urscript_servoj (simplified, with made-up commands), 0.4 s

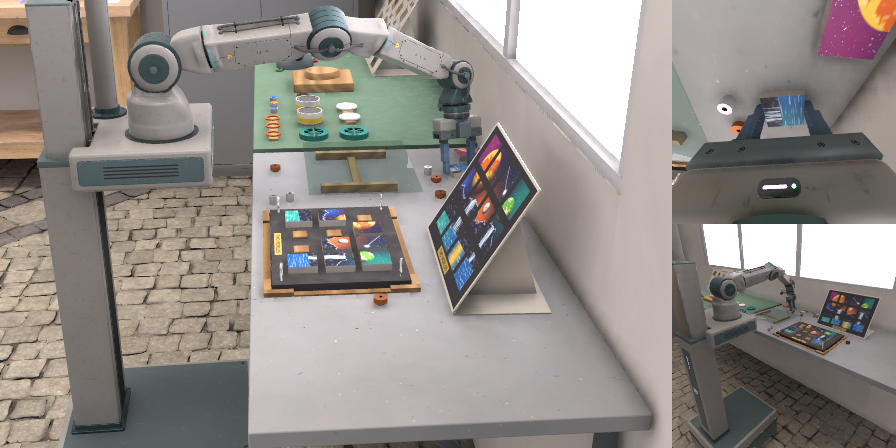R joints 1 77 26 44 -41 65 -80, 765 50 17, 5 -20 -98, 97 24 0, 55. Torso joints 610. Base. Camera 228 -2016 822, 10 90 -41, 99 -11 0
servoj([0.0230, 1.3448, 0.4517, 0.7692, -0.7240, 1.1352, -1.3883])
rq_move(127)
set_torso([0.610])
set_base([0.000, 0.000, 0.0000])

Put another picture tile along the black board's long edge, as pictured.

servoj([0.0602, 1.2350, 0.4927, 0.8472, -0.7303, 1.1932, -1.3354])
rq_move(150)
set_base([0.000, 0.000, 0.0002])
